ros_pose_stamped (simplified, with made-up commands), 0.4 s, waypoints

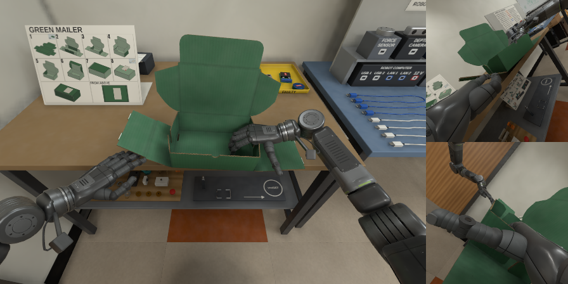R 560 -93 783, 1 52 -86, -3 86 51, 65, tips 122 2 32, 21 81 125, 4 82 125, -13 81 122, -28 83 109. L 437 250 779, 37 -28 -88, -70 54 -47, 41, tips 56 -91 68, 27 -141 100, 4 -154 102, -18 -145 98, -39 -123 85. Base. Head 0 37. Camera 160 1 1262, 69 0 -72, 0 -100 0
right_pose: {position: {x: 0.5604, y: -0.0934, z: 0.7830}, orientation: {x: -0.011, y: 0.964, z: 0.267, w: 0.009}}
right_gripper: {position: 0.0645}
right_thumb: {thumb_x: 0.1223, thumb_y: 0.0019, thumb_z: 0.0323}
right_index: {index_x: 0.0211, index_y: 0.0810, index_z: 0.1254}
right_middle: {middle_x: 0.0037, middle_y: 0.0818, middle_z: 0.1246}
right_ring: {ring_x: -0.0128, ring_y: 0.0813, ring_z: 0.1215}
right_little: {little_x: -0.0276, little_y: 0.0827, little_z: 0.1089}
left_pose: {position: {x: 0.4375, y: 0.2499, z: 0.7790}, orientation: {x: -0.428, y: 0.871, z: -0.216, w: 0.109}}
left_gripper: {position: 0.0409}
left_thumb: {thumb_x: 0.0562, thumb_y: -0.0913, thumb_z: 0.0680}
left_index: {index_x: 0.0269, index_y: -0.1407, index_z: 0.0996}
left_middle: {middle_x: 0.0043, middle_y: -0.1537, middle_z: 0.1016}
left_ring: {ring_x: -0.0179, ring_y: -0.1450, ring_z: 0.0976}
left_little: {little_x: -0.0385, little_y: -0.1231, little_z: 0.0850}
base: {forward: 0.0000, left: 0.0000, turn_left: 0.000}
head: {pan: 0.001, tilt: 0.645}

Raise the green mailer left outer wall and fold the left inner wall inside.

right_pose: {position: {x: 0.5579, y: -0.0911, z: 0.7679}, orientation: {x: -0.010, y: 0.964, z: 0.267, w: -0.004}}
right_gripper: {position: 0.0609}
right_thumb: {thumb_x: 0.1224, thumb_y: 0.0009, thumb_z: 0.0321}
right_index: {index_x: 0.0211, index_y: 0.0790, index_z: 0.1254}
right_middle: {middle_x: 0.0049, middle_y: 0.0754, middle_z: 0.1274}
right_ring: {ring_x: -0.0129, ring_y: 0.0820, ring_z: 0.1219}
right_little: {little_x: -0.0273, little_y: 0.0826, little_z: 0.1087}
left_pose: {position: {x: 0.4655, y: 0.2454, z: 0.8390}, orientation: {x: -0.301, y: 0.940, z: -0.154, w: 0.050}}
left_gripper: {position: 0.0444}
left_thumb: {thumb_x: 0.0556, thumb_y: -0.0909, thumb_z: 0.0680}
left_index: {index_x: 0.0260, index_y: -0.1491, index_z: 0.0897}
left_middle: {middle_x: 0.0044, middle_y: -0.1540, middle_z: 0.1011}
left_ring: {ring_x: -0.0180, ring_y: -0.1445, ring_z: 0.0975}
left_little: {little_x: -0.0387, little_y: -0.1236, little_z: 0.0845}
base: {forward: -0.0001, left: 0.0000, turn_left: 0.000}
